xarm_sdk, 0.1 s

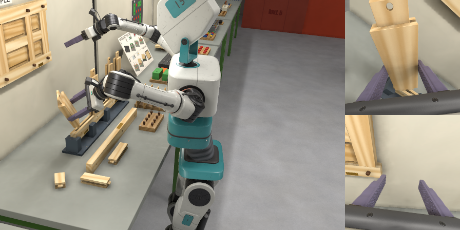R 668 -312 421, 84 -20 -50, -23 -97 0, 82. L 555 97 240, 78 -13 -61, 31 -77 56, 70. Base. Camera 63 1458 939, 4 -89 -45, -100 -7 6
right.set_servo_cartesian([667.6, -312.3, 421.1, -179.6, -59.9, -13.8])
right.set_gripper_position(542)
left.set_servo_cartesian([554.9, 96.8, 240.2, 137.3, -34.3, 49.1])
left.set_gripper_position(462)
base.move(0.0, 0.0, 0.0)

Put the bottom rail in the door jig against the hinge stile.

right.set_servo_cartesian([667.5, -312.3, 421.2, -179.6, -60.0, -13.8])
left.set_servo_cartesian([554.3, 67.2, 246.8, 142.7, -43.9, 37.7])
left.set_gripper_position(396)
base.move(-0.2, 0.0, 0.0)
